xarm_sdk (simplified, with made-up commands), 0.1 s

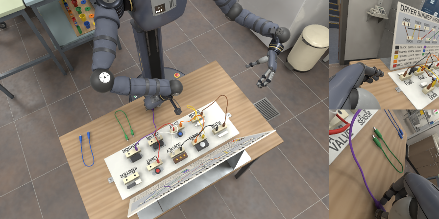R 376 -235 15, -30 6 -95, -17 -98 0, 1, tips 15 35 124, 16 59 124, 6 44 67, -10 42 60, -21 41 54. L 539 236 140, -16 -79 -59, -96 25 -9, 96, tips 15 12 123, 21 -106 124, 4 -106 125, -13 -107 122, -28 -104 102. Camera 941 -442 1131, -42 20 -89, 51 86 -4
right.set_servo_cartesian([375.6, -235.1, 14.7, -179.8, 17.7, -10.0])
right.set_gripper_position(9)
right.move_thumb(15.2, 35.5, 123.7)
right.move_index(15.8, 59.0, 124.5)
right.move_middle(6.1, 43.8, 67.2)
right.move_ring(-10.0, 41.6, 59.6)
right.move_little(-21.1, 40.7, 53.8)
left.set_servo_cartesian([538.7, 235.8, 139.6, -171.7, -53.5, -111.4])
left.set_gripper_position(850)
left.move_thumb(15.0, 12.0, 123.1)
left.move_index(21.1, -105.7, 124.2)
left.move_middle(4.0, -106.2, 125.3)
left.move_ring(-12.5, -106.9, 121.5)
left.move_little(-28.1, -104.4, 102.2)

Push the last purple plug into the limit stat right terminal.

right.set_servo_cartesian([375.7, -235.0, 14.6, -179.8, 17.7, -10.0])
right.set_gripper_position(0)
right.move_thumb(15.4, 37.4, 123.3)
right.move_index(15.8, 56.7, 123.8)
right.move_middle(6.0, 43.9, 67.5)
right.move_ring(-10.1, 41.4, 59.4)
right.move_little(-20.8, 40.7, 53.9)
left.set_servo_cartesian([539.0, 235.7, 139.4, -171.5, -53.4, -111.5])
